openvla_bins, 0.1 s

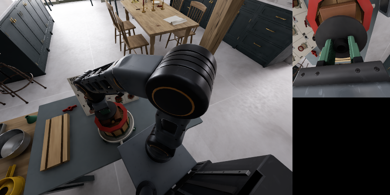R -209 55 545, 0 57 82, 44 74 -52, 32. Base. Camera 1522, 0 -57 -82

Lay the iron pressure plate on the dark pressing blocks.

129 127 129 128 128 128 0 128 128 128
